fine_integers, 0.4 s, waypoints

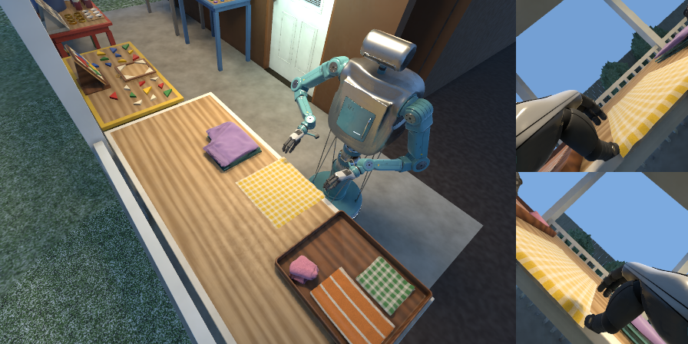R 432 -163 849, 59 8 -80, 79 12 60, 46, tips 15 16 124, 21 77 125, 4 78 125. L 432 161 852, 59 -10 -80, -79 12 -60, 46, tips 15 -16 125, 21 -77 125, 4 -77 125. Base. Camera 1263 577 1970, -41 -49 -77, -80 60 4
43201,-16302,84927,17252,19989,6625,4647,1544,1599,12437,2112,7737,12506,384,7755,12506,43229,16113,85179,-17277,20070,-6772,4609,1523,-1606,12469,2128,-7691,12531,386,-7738,12541,0,0,0

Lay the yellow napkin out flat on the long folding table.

43082,-16246,79916,16330,18998,7958,4640,1552,1588,12437,2108,7740,12503,388,7756,12502,42993,15981,80051,-16350,19006,-8018,4567,1539,-1618,12388,2121,-7649,12525,390,-7738,12537,-10,-1,0
